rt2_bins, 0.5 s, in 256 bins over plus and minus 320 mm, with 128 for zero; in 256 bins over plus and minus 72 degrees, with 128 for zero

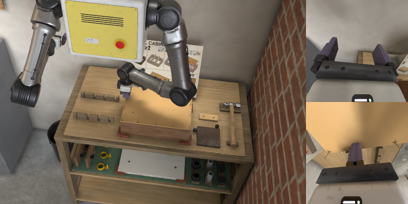R 130 -50 137, 0 0 -100, -100 0 0, 0. L 249 342 392, 97 5 -22, 3 -100 -8, 94. Base. Camera -1106 -267 1416, 69 4 -73, 11 -99 5

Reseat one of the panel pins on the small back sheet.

0 128 128 129 128 128 128 255 128 128 128 128 128 128 0 128 128 128
